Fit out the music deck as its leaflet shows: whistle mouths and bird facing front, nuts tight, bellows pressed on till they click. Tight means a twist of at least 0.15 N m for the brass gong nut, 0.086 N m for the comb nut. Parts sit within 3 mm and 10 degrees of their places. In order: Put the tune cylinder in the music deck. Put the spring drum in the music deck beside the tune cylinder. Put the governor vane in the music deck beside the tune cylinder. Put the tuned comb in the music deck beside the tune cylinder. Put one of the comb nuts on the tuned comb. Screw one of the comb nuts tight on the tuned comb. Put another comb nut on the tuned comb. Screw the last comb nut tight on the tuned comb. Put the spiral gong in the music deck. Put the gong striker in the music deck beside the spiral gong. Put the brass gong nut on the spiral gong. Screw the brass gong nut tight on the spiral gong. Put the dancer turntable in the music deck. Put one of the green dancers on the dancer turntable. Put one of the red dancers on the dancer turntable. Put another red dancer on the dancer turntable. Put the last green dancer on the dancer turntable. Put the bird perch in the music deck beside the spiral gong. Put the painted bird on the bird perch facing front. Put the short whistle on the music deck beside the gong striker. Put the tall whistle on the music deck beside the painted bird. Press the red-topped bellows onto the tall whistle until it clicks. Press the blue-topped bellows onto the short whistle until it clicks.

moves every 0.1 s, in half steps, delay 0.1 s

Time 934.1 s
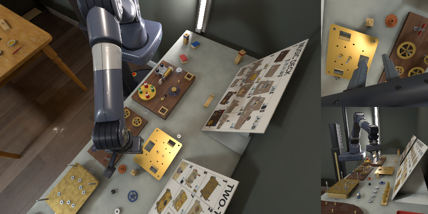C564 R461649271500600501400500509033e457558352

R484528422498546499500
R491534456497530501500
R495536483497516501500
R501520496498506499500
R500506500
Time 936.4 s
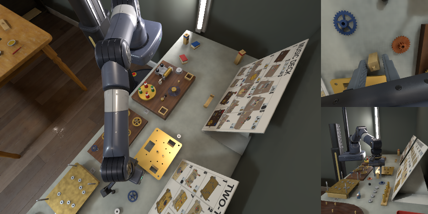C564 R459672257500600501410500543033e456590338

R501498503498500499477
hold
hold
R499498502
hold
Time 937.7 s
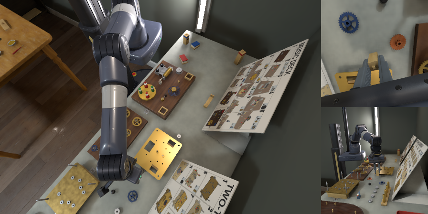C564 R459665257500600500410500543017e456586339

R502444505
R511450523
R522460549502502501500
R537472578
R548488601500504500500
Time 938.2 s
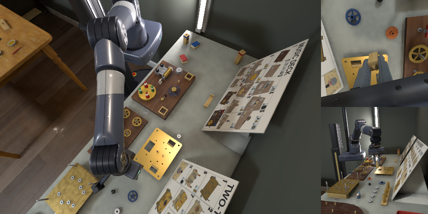C564 R461651262500600500410500543017e457573344

R553494616500506500500
R555498621500506500500
R557500622500508500500
R559498624503508499500
R557498623503506499500
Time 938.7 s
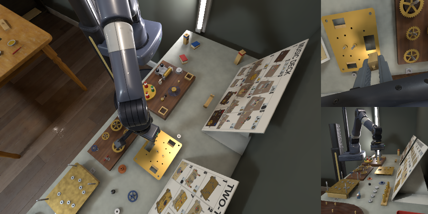C564 R476650292500600499412500548017e464547363

R557500623500508500500
R559500622500508500500
R559498622503508499500
R557498622503508499500
R557500622501506498500
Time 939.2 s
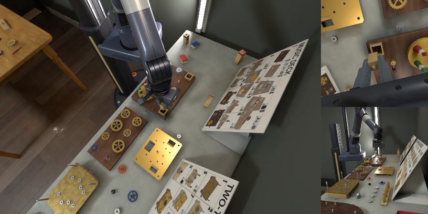C564 R492650325500600499416500554017e470533382

R557500622501506498500
R556502619503506499500
R549514604503504499500
R540528581501504498500
R525536548
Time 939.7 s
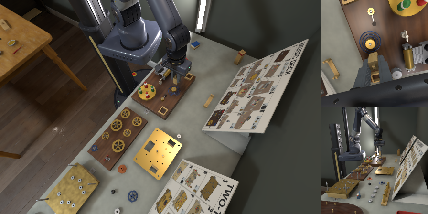C564 R507651356500600499419500559017e474527399

R510538519
R501526503
hold
R500500500
hold
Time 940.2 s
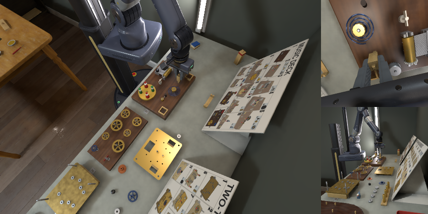C564 R510658363500600499420501560017e479529397

hold
hold
hold
R499500497
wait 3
R499502502
R499506504501500503500
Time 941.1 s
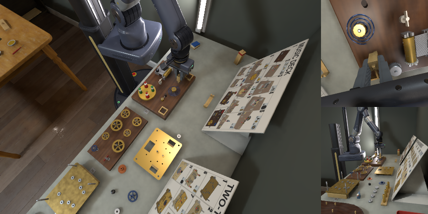C564 R510659362500600499420501560017e479529397

R499508504
R499510502499500502500
R497510501
R499510502
R500508500
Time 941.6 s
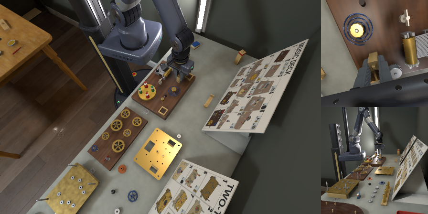C564 R510661363499600500420499560017e481530395

R500510500
R500510500
R500510500
R499508502
hold
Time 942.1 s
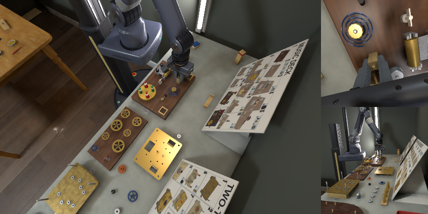C564 R510664363499600499420499560017e483532394

hold
R500500500500500500515
R500500500500500500510
hold
hold
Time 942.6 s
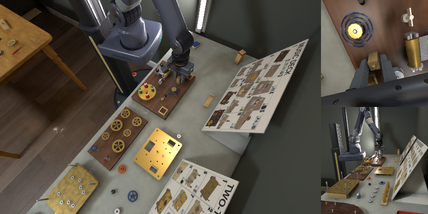C564 R510664363499600499420499560027e483532394

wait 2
R497482501
R497464501
R500452500
R500448500
R500450500
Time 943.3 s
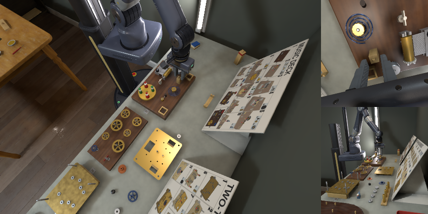C564 R510656363499600499420500560027e479529398

R498458499
R498476499
hold
hold
hold
B499497500
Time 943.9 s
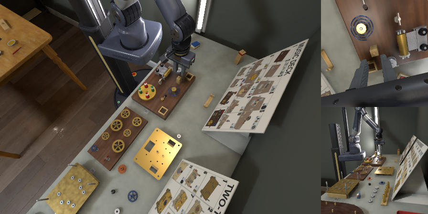C564 R510649363499600499420499560027e474526403

B496490500
B493480500
B489470499
B485461499
B481453500
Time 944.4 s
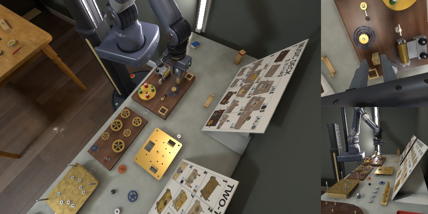C564 R506649358499600499420499560027e469526397

R498498499 B479447500
B478441499
B477439499
B477438499
B477439499
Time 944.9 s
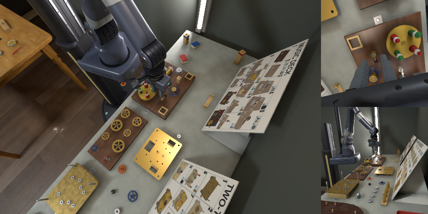C564 R483649334499600499420499560027e447526374

B478442500
B479447500
B482453499
B485461499
B489469500
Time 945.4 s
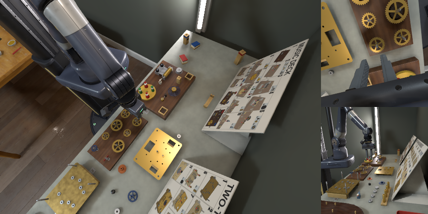C564 R460649310499600499420500560027e425526350

B492480500
B496490500
R500500504500500500500
R501500503
hold
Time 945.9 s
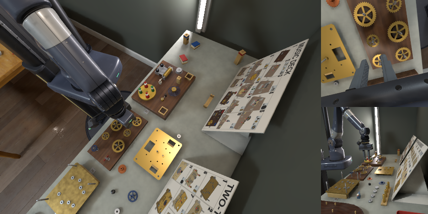C564 R453649302499600500420499560027e417526342

hold
R490496481500500500505
R480492461500498500500
R468494431500496500500
R456498407500494500500
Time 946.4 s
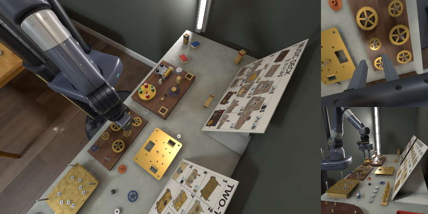C564 R451648298499600500420499560032e417526341

R447500389500492500500
R446500382500490500500
R445500379499488502500
R443500377499488502500
R443500378498488499500
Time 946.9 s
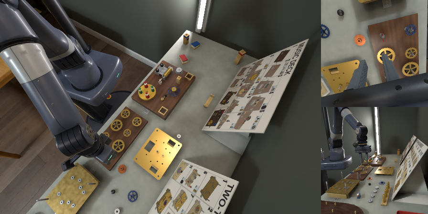C564 R439648272500600500416499554032e414532325

R443500378498488499500
R443498378499488502500
R445500379499488502500
R446500382498490499500
R447500384498492499500
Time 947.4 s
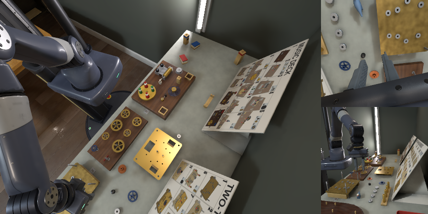C564 R422648236500600501410499543032e408544305

R454508400500492500500
R465518423
R480526456497498501500
R493530485497498501500
R500518500
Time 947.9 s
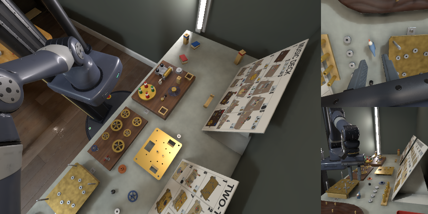C564 R411652212500600501408500538032e404562290

hold
hold
hold
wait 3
R500498504
hold
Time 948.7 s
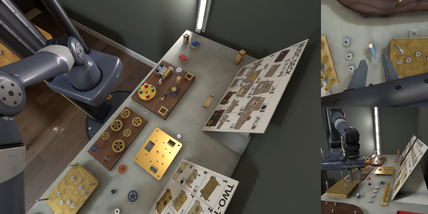C564 R411654212500600500407500538032e404563289

hold
hold
R502518501
R504540501
R506556500500502500500
R508560501
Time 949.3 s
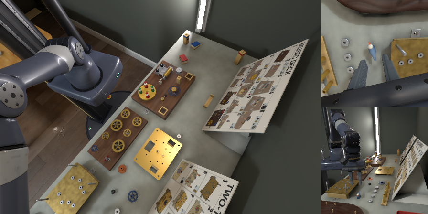C564 R412659212500600500407500538032e404564288

R506562500
R502558501
R500542500
R499528502
hold
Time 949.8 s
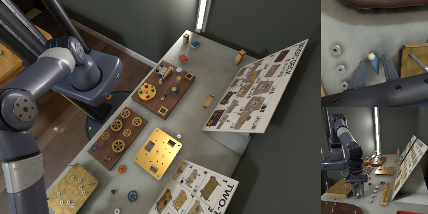C564 R413674212500600501408500538032e405573284

R499502502
hold
R499498502500502500477
hold
hold
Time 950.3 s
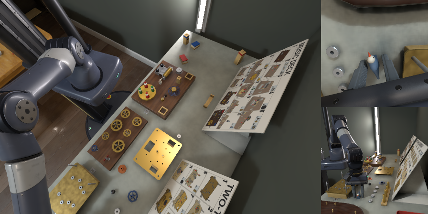C564 R413676212500600501408500539029e405574283

hold
hold
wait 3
R501478503500494500500
R502454505500486500500
R510426519500474500500
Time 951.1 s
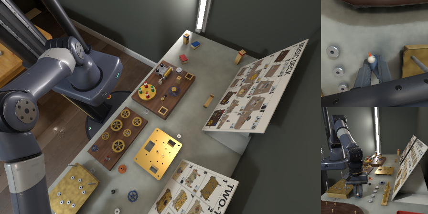C564 R413674212500600501407500538016e405573284

R521410536500460500500
R539410561500444500500
R552426583502436501500
R559446594502430501500
R560466597502428501500
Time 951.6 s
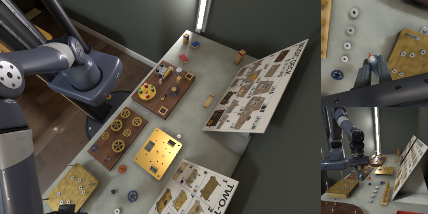C564 R421653224500600500400500496016e408553297

R559480594502428501500
R558488592502428501500
R555494589502426501500
R554498584502426501500
R553498581502428501500
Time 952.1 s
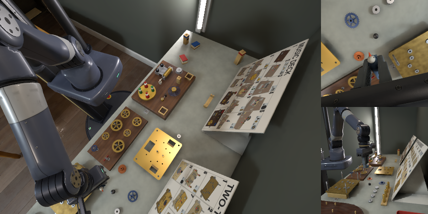C564 R437648249499600500425499434016e415540313

R549498580501430498500
R547500579501428498500
R548500578502428501500
R549498576502428501500
R548498578500426500500
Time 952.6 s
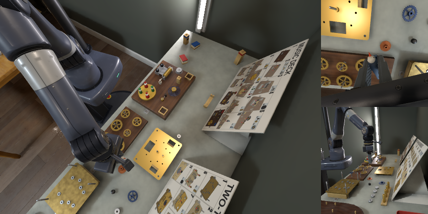C564 R451648270499600500484500401016e420533325

R547498575501428498500
R547500575503428499500
R547500575502428501500
R549500576500428500500
R549498576501428498500
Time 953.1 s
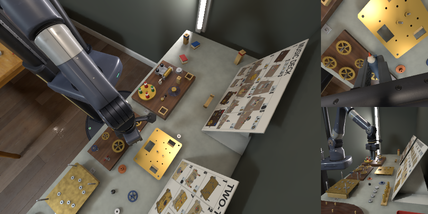C564 R464648291499600500551501414016e424530335

R548498578503428499500
R548498578502428501500
R551500581502428501500
R552500583501428498500
R552500583501428498500
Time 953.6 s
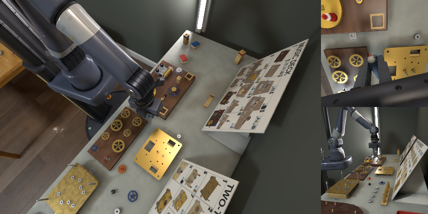C564 R476648310499600500592501460016e429529344

R553498586503428499500
R557498589503430499500
R560500597503428499500
R564500603503428499500
R566500603503432499500
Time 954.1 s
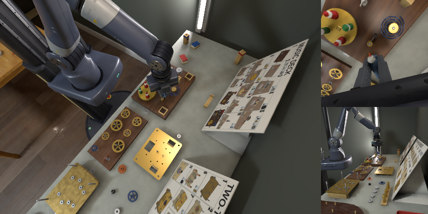C564 R492648333499600500596501527016e436530354

R566500603501438498500
R556508591501450498500
R543518569503464499500
R524526539503476499500
R508528514501486498500
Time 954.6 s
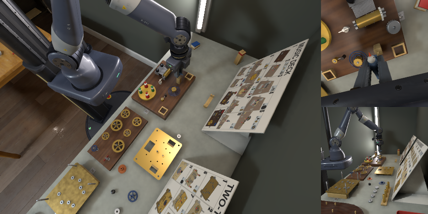C564 R510650361499600501564500577016e447536364

R500518500
R499506497
R499500497
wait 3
R497498497
hold
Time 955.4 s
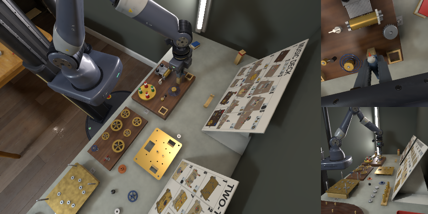C564 R511654363500600501559499581016e450538364

R497498497
hold
hold
hold
R499502497
R500504496500498500500
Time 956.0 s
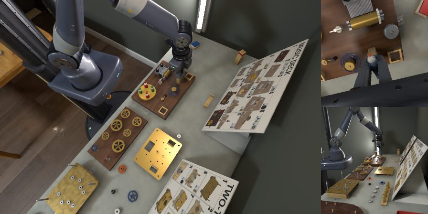C564 R511654362500600501559499581016e449537364

R500506496500496500500
R499506497
R499508497
R498508499
R498508499
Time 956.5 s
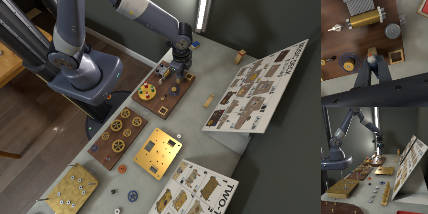C564 R511656362500600501558500582016e451538364

R498508499
R498498499
hold
R498500499
hold
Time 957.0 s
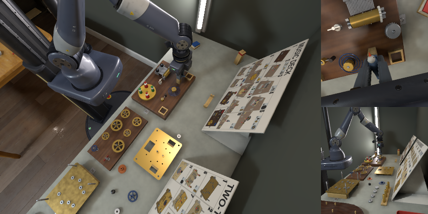C564 R511657362500600501558499582016e451539364

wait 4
R497500501502500501500
R497500501503500503500
R496500500
hold
R497502501
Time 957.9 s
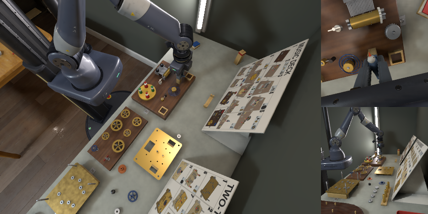C564 R511657362498600502558499582016e451539364

R497502501
hold
R498506499
R498508499
R498498499
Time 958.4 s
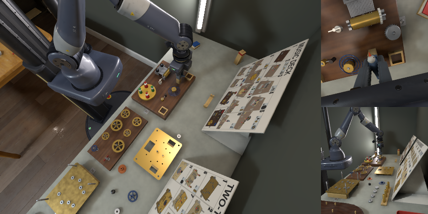C564 R511657362498600502558499582016e451539364

hold
hold
hold
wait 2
R498494499
R498490499
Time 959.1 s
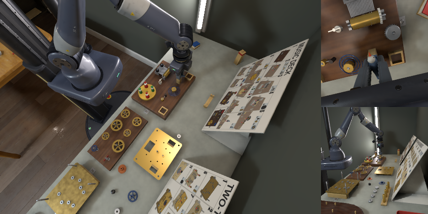C564 R511657362498600502558499582016e451539364

hold
hold
hold
R498500499501500503500
R499504497
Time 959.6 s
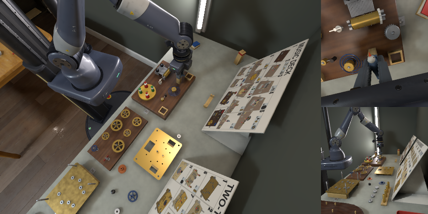C564 R511656362498600502558499582016e451538364

R499508497
R498508499
R497508501
R497510501
R498498499
hold
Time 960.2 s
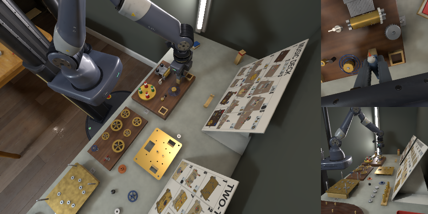C564 R511657362497600502558500582016e452539364

hold
hold
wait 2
R498494499
R498490499
R498492499
